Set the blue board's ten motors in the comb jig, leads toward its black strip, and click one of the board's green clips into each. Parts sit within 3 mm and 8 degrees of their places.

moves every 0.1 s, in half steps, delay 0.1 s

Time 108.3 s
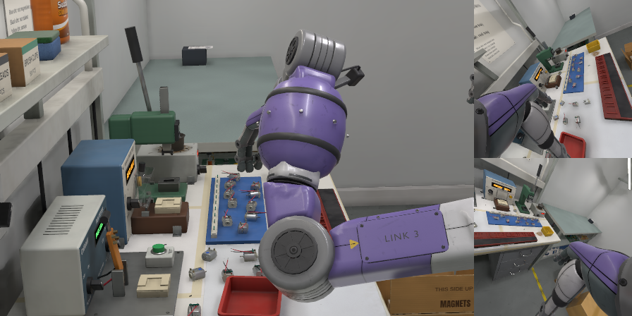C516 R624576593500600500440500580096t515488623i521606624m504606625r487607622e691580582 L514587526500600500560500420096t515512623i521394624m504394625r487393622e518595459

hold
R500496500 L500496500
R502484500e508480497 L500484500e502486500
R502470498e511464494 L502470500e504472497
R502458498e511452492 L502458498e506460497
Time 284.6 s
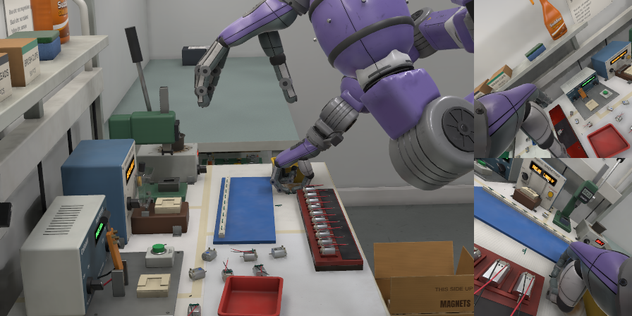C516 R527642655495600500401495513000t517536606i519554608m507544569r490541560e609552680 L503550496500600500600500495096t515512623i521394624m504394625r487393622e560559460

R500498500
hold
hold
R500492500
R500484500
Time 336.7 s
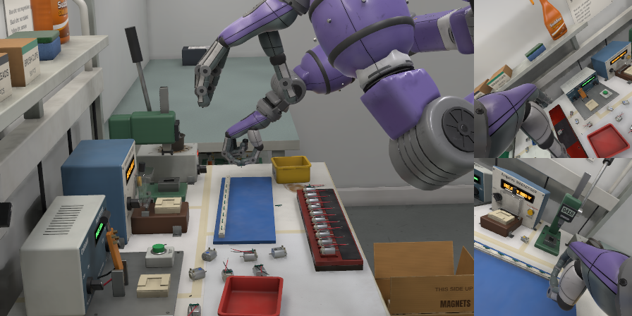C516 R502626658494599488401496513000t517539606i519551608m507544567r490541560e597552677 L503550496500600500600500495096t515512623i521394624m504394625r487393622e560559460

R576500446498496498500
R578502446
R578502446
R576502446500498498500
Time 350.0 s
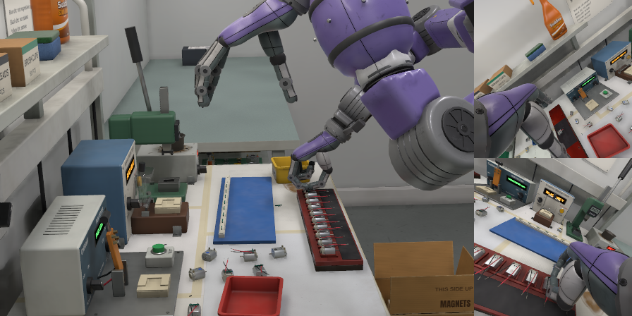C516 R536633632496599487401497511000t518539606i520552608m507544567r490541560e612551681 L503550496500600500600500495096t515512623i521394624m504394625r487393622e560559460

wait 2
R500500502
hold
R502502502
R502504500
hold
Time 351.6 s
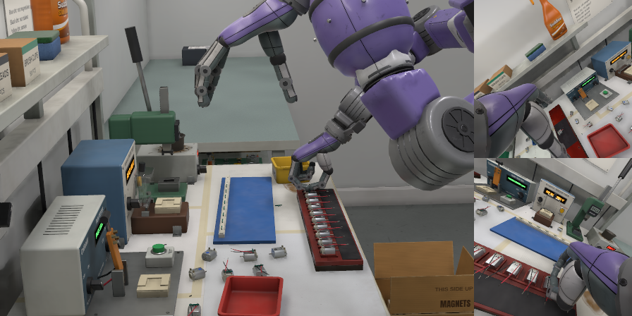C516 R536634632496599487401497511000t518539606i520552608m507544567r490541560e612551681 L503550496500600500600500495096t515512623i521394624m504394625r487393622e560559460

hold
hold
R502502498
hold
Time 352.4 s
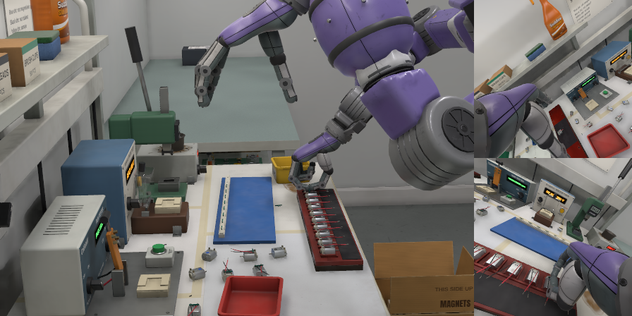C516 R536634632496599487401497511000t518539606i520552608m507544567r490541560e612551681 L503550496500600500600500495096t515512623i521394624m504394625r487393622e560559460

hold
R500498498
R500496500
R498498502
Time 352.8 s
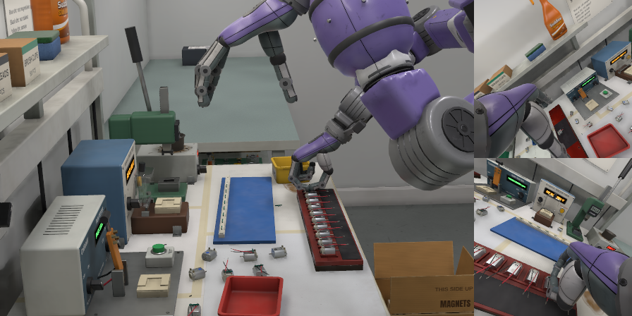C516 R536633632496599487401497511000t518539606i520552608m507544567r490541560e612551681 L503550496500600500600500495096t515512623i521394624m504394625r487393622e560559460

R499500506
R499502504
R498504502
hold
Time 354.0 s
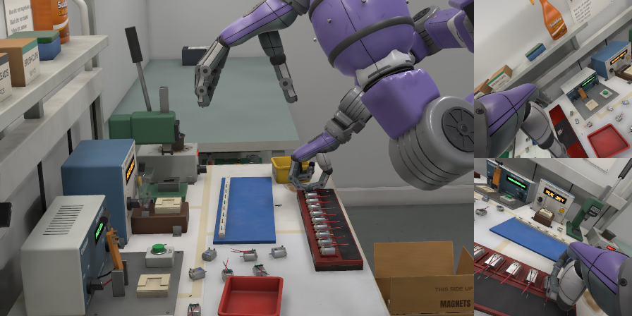C516 R536634633496599487401497511000t518539606i520552607m507544567r490541560e612551681 L503550496500600500600500495096t515512623i521394624m504394625r487393622e560559460

hold
R500502498
hold
hold
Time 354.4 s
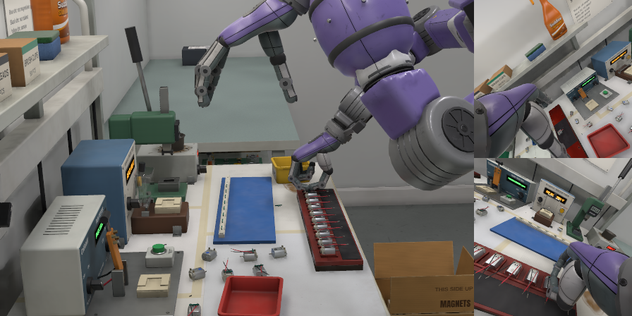C516 R536634632496599487401497511000t518539606i520552607m507544567r490541560e612551681 L503550496500600500600500495096t515512623i521394624m504394625r487393622e560559460

hold
hold
R502502498
hold
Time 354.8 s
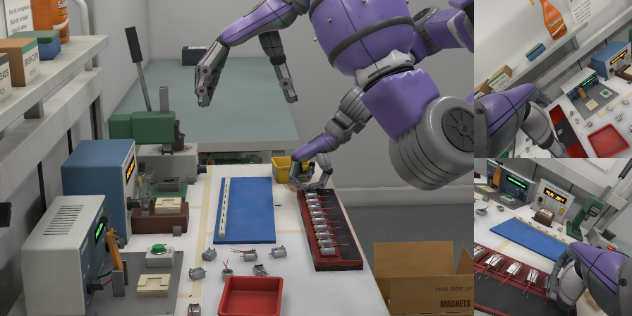C516 R536634632496599487401497511000t518539606i520552607m507544567r490541560e612551681 L503550496500600500600500495096t515512623i521394624m504394625r487393622e560559460

R499502496
R499502496
hold
hold
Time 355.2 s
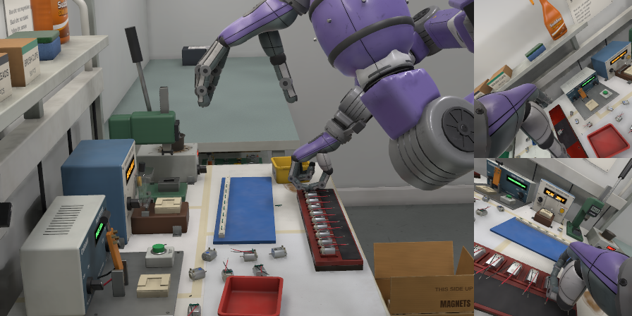C516 R536633632496599488401497511000t518539606i520552607m507544567r490541560e612552681 L503550496500600500600500495096t515512623i521394624m504394625r487393622e560559460

hold
hold
R500500498
R500496500
R498496502
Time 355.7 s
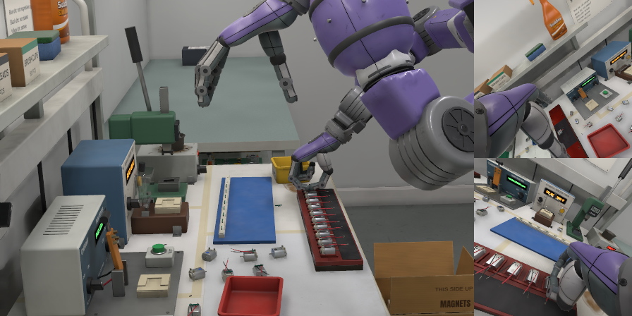C516 R536633632496599488401497511000t518539606i520552607m507544567r490541560e612552681 L503550496500600500600500495096t515512623i521394624m504394625r487393622e560559460

R499500504
R499502504
R498504502
R500504500
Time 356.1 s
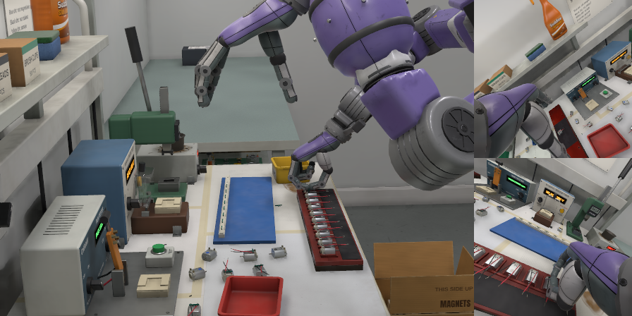C516 R536633633496599487401497511000t518539606i520552608m507544567r490541560e612551681 L503550496500600500600500495096t515512623i521394624m504394625r487393622e560559460

R500502498
hold
R500502498
hold
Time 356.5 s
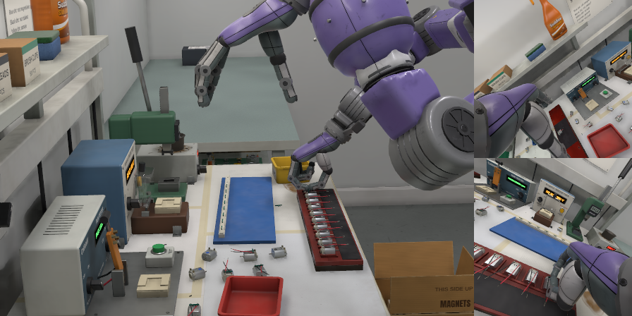C516 R535634632496599487401497511000t518539606i520552608m507544567r490541560e612552681 L503550496500600500600500495096t515512623i521394624m504394625r487393622e560559460

hold
hold
R500502498
hold
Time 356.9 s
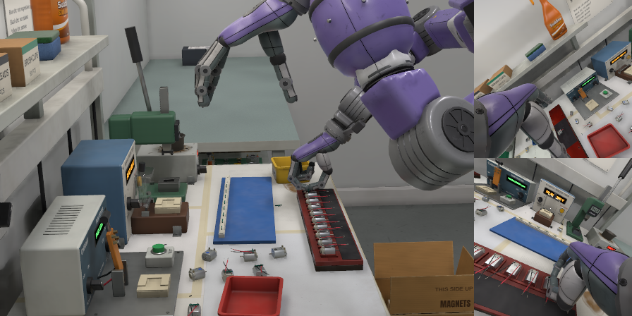C516 R535634632496599487401497511000t518539606i520552607m507544567r490541560e612552681 L503550496500600500600500495096t515512623i521394624m504394625r487393622e560559460

R502502498
hold
hold
R500502498
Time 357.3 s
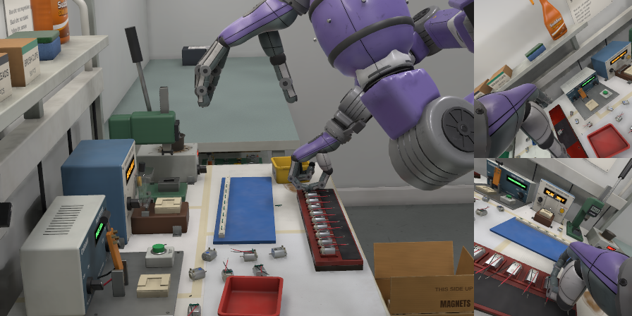C516 R536634632496599488401497511000t518539606i520552607m507544567r490541560e612552681 L503550496500600500600500495096t515512623i521394624m504394625r487393622e560559460

hold
hold
R500498500
R502496500
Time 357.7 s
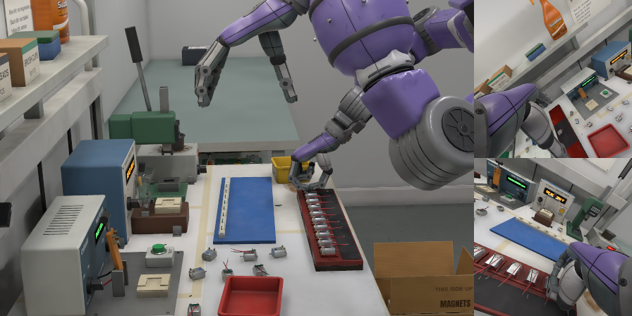C516 R536634632496599488401497511000t518539606i520552607m507544567r490541560e612552681 L503550496500600500600500495096t515512623i521394624m504394625r487393622e560559460

R502496502
R503500504
R500502502
R500504500
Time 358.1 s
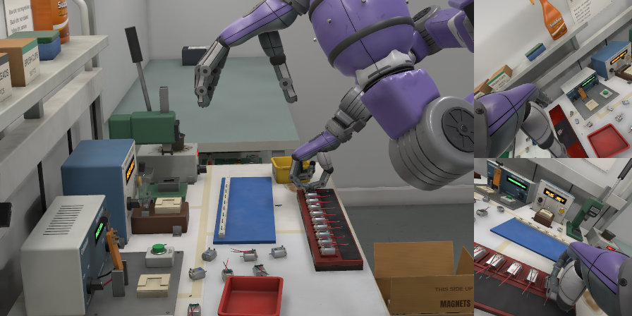C516 R536633633496599487401497511000t518539606i520552608m507544567r490541560e612551681 L503550496500600500600500495096t515512623i521394624m504394625r487393622e560559460

hold
R500502500
R500502498
hold
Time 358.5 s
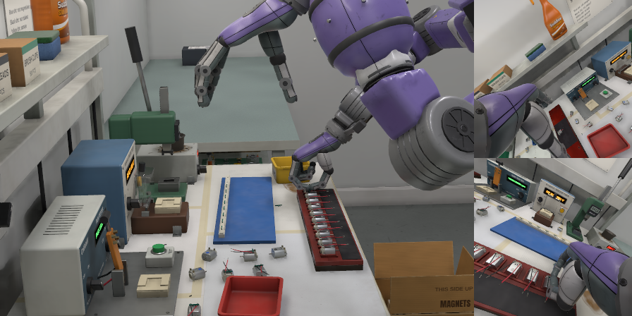C516 R536633632496599487401497511000t518539606i520552608m507544567r490541560e612551681 L503550496500600500600500495096t515512623i521394624m504394625r487393622e560559460

hold
hold
hold
R500498500
R500496500
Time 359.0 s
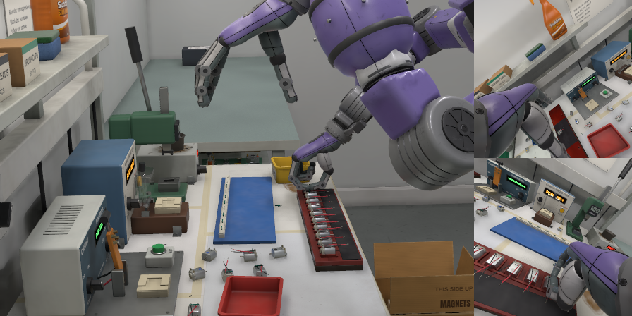C516 R536634632496599487401497511000t518539606i520552608m507544567r490541560e612551681 L503550496500600500600500495096t515512623i521394624m504394625r487393622e560559460

R498496502500492500500
R498498502500484500500
R496500503500482500500
R496500501500482500500
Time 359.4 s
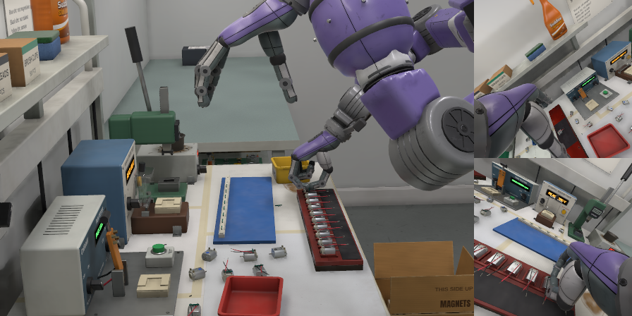C516 R536633633497599487400497503000t518539606i520552608m507544567r490541560e613551681 L503550496500600500600500495096t515512623i521394624m504394625r487393622e560559460

R498500498500488500500
hold
R500504500
R500506500
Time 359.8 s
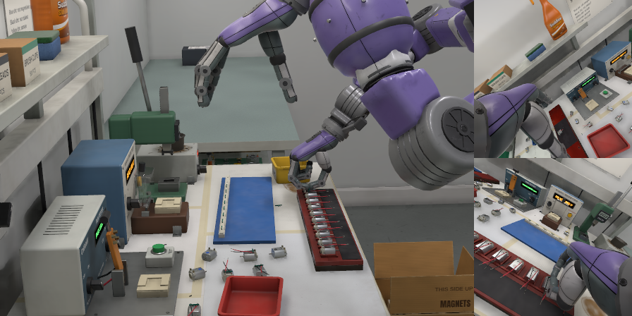C516 R535633632498599487400497497000t518539606i520552608m507544567r490541560e613550681 L503550496500600500600500495096t515512623i521394624m504394625r487393622e560559460

hold
hold
R500502498
hold
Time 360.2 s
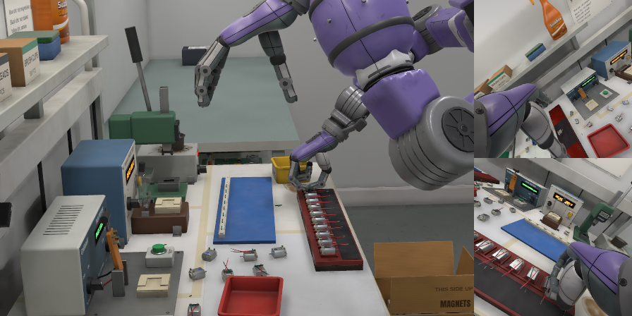C516 R535634632498599487400497497000t518539606i520552608m507544567r490541560e613551681 L503550496500600500600500495096t515512623i521394624m504394625r487393622e560559460

R499502496
hold
hold
hold
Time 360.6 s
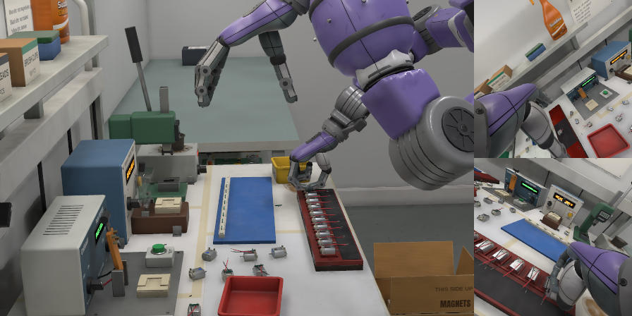C516 R535634632498599487400497497000t518539606i520552607m507544567r490541560e613551681 L503550496500600500600500495096t515512623i521394624m504394625r487393622e560559460

R502500500 L500508514500502502500t500495501i500505501m500506500r500506500e507500493
R502498502 L502518532503506506500t500489501i500511501m500511500r500511500e512500486
R500498502 L506534558504512510500t500489501i500513501m500512500r500512500e517502481
L508546582506516513500t500488500i500512500m500512500r500512500e517508483
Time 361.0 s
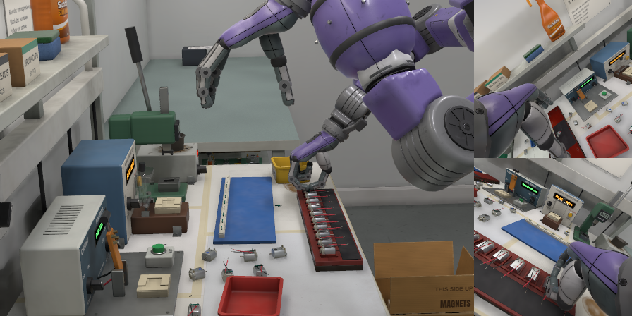C516 R536633632498599487400497497000t518539606i520552608m507544567r490541560e613550681 L503551499498600501600502493091t515506624i521401626m504400625r488400622e561559459

L509554596507518515500t500488500i500511500m500512500r500512500e511520496
L509556596509518515500t500488500i500511500m500512500r500512500
L509556598509518515500t500488500i500511500m500512500r500512500
L509554598509518515500t500489500i500512500m500512500r500512500
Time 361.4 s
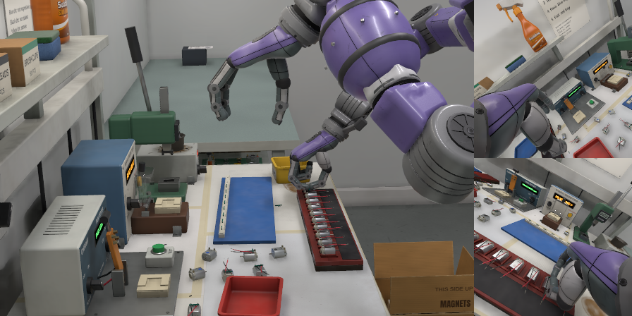C516 R535633632498599487400497497000t518539606i520552608m507544567r490541560e613550681 L504562517489599505598512482060t515491624i521417626m504416625r488415622e563563458

L509556598507518517500t500490500i500512500m500512500r500512500
L506554594507518515500t500491500i500513500m500512500r500512500
L507556596507518515500t500490500i500513500m500512500r500512500
L508554594507518515500t500490500i500507500m500505500r500505500
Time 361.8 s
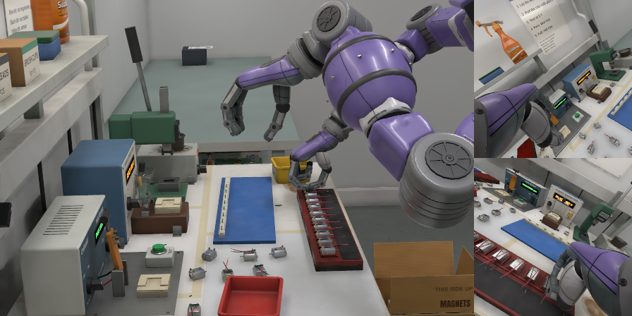C516 R535633632498599487400497497000t518539606i520552608m507544567r490541560e613550681 L505574540478597513592525469028t515477625i521434626m504433626r488433622e562576468

L509556596509518517500t500491500i500504500m500505500r500505500
L508556594509518517500t500494498i500506498m500503499e507546541
L508556594507518515500t500499500i500501500m500502500e508544543
L506554594507518515500t500496499i500502499m500501499e510542547
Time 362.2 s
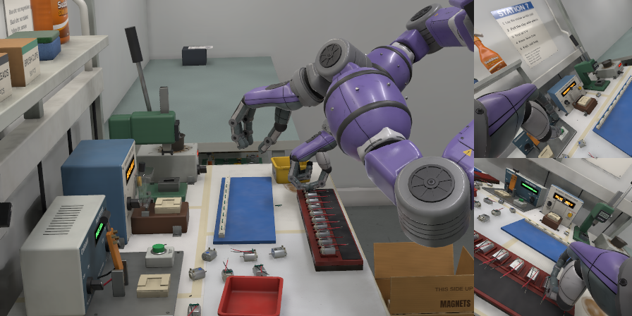C516 R535633632498599487400497497000t518539606i520552608m507544567r490541560e613550681 L506584558470593520585536461012t515467624i521441625m504439625r487439622e562584475

L506554594507518517500t501488497i500506498m500503499e513542549
L506556594507518517500t500501500i500499500m500501500e515542548
L508556592507518515500t500496499i500502500m500502500e515540550
L506556592509518515500t499506502i500495502m500499501e518536554
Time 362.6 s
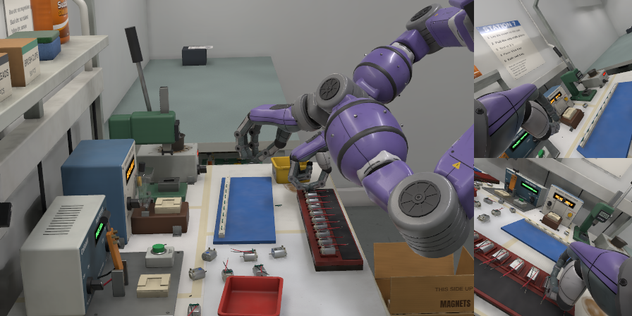C516 R535633632498599487400497497000t518539606i520552608m507544567r490541560e613550681 L507597580463588530573548451004t516462623i521444624m504441625r488440622e565594488

L506556594509518515500i500497501e518532556
L507556596507518517500e517528560
L507558596507518517500e517526564
L506558592509518515500e520524566
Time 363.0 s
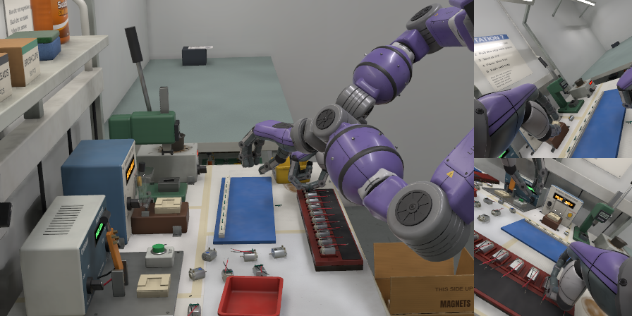C516 R535633632498599487400497497000t518539606i520552608m507544567r490541560e613550681 L508606598458583538562556445009t515465624i521441626m504441625r488440622e567599497

L506556592509516515500e520520570
L503552589507516515500e521516573
L504542568504512511500e519512560
L501528542503508508500
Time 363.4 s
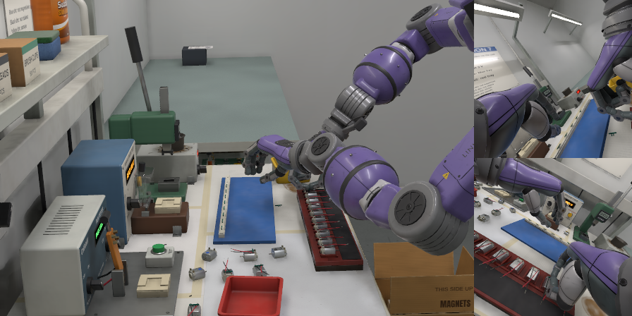C516 R535633632498599487400497497000t518539606i520552608m507544567r490541560e613550681 L510619620455575548547566441010t515466624i521441626m504441625r488440622e572603514

L499514518503504504500
hold
hold
hold
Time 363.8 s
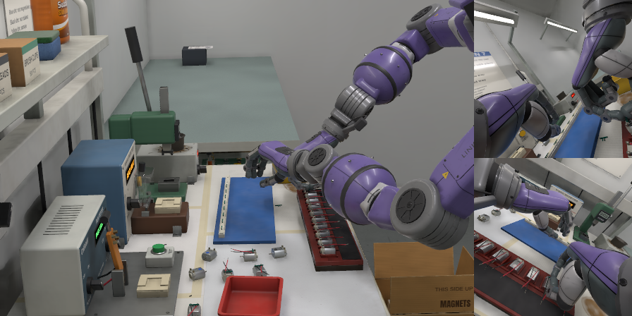C516 R535633632498599487400497497000t518539606i520552608m507544567r490541560e613550681 L510621624454573550544568441010t515466624i521441626m504441625r488440622e573604517

hold
hold
hold
L498500500
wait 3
R502500500500506500500
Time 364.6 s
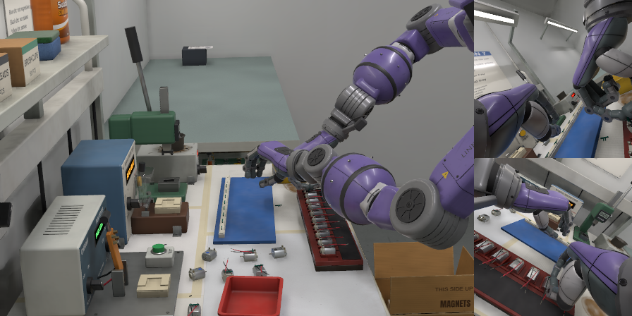C516 R535633632498599487400497497000t518539606i520552608m507544567r490541560e613550681 L509621624454573550544568441010t515466624i521441626m504441625r488440622e573604517

R502500500500512500500
R502500498500514500500
R502500498500514500500
R502500500
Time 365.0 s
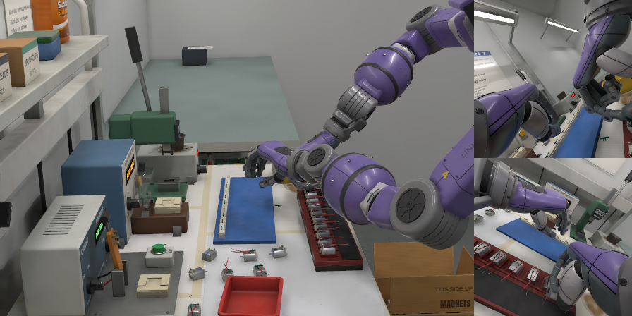C516 R536633632497599487400497506000t518539606i520552608m507544567r490541560e612551681 L509621624454573550544568441010t515466624i521441626m504441625r488440622e573604517

hold
hold
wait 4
R500502500
hold
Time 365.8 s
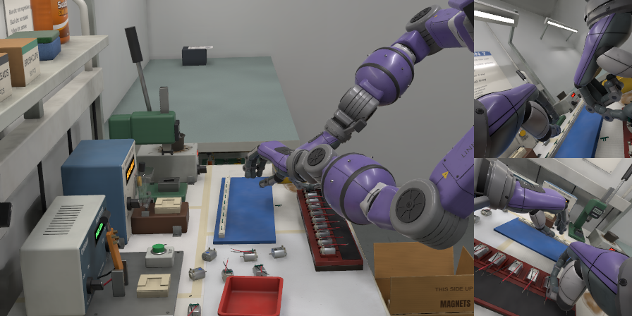C516 R536633632496599487400497507000t518539606i520552608m507544567r490541560e613551681 L509621624454573550544568441010t515466624i521441626m504441625r488440622e573604517

R500504500
hold
hold
hold
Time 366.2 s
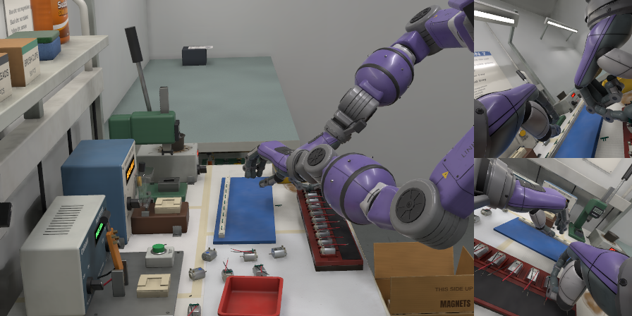C516 R536634632496599487400497507000t518539606i520552608m507544567r490541560e612551681 L509621624454573550544568441010t515466624i521441626m504441625r488440622e573604517

hold
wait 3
R500502502500498500500
hold
R498502502500496500500
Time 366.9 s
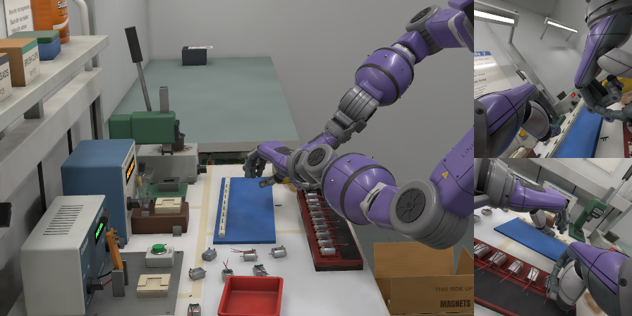C516 R536634632496599487400497506000t518539606i520552608m507544567r490541560e613551681 L509621624454573550544568441010t515466624i521441626m504441625r488440622e573604517

hold
R500502502500496500500
R500502502
hold
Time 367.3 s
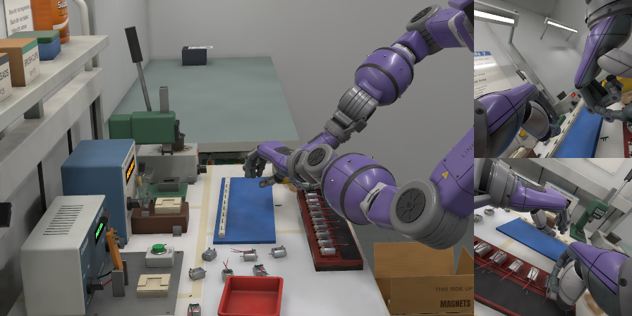C516 R536634632497599487400497504000t518539606i520552607m507544567r490541560e613551681 L509621624454573550544568441010t515466624i521441626m504441625r488440622e573604517

hold
hold
hold
R500500500
R500498500
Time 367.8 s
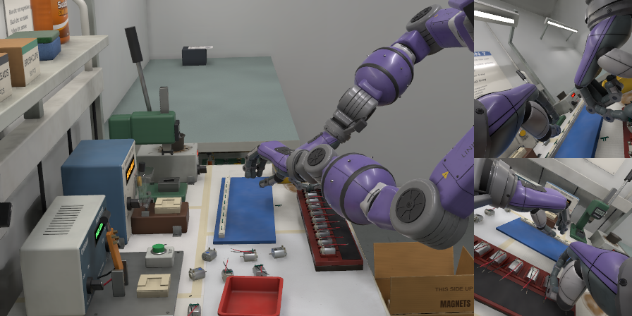C516 R536634632497599487400497504000t518539606i520552607m507544567r490541560e613551681 L509621624454573550544568441010t515466624i521441626m504441625r488440622e573604517

R498498500
R498498500500496502500
R498500500
R500504500
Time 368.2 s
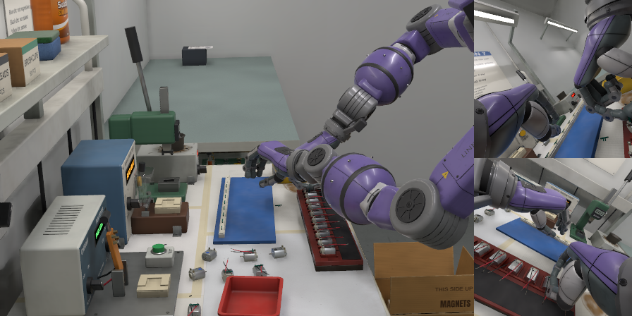C516 R536633633497599487400497503000t518539606i520551607m507544567r490541560e613551681 L509621624454573550544568441010t515466624i521441626m504441625r488440622e573604517

hold
hold
hold
hold
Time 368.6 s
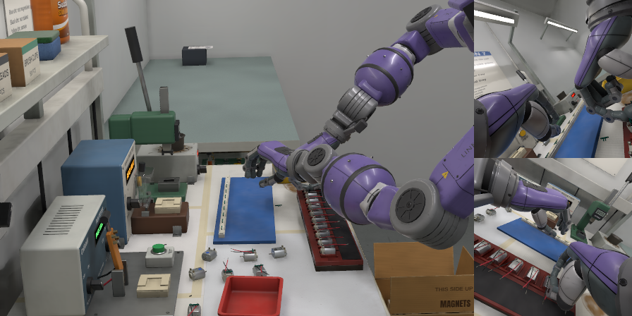C516 R536634633496599487400497502000t518539606i520551607m507544567r490541560e613551681 L509621624454573550544568441010t515466624i521441626m504441625r488440622e573604517

R500502500
hold
hold
hold
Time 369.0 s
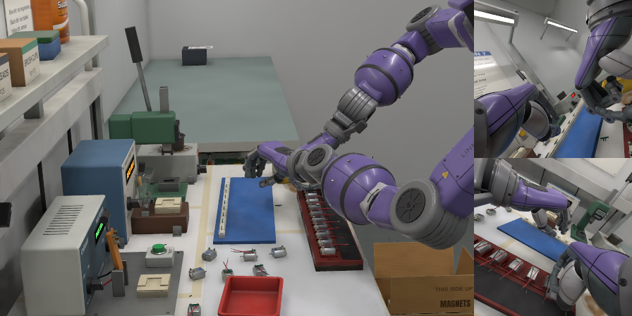C516 R536634633496599487400496502000t518539606i520551607m507544567r490541560e613551681 L509621624454573550544568441010t515466624i521441626m504441625r488440622e573604517

R500500500
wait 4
R500502500
hold
hold
hold
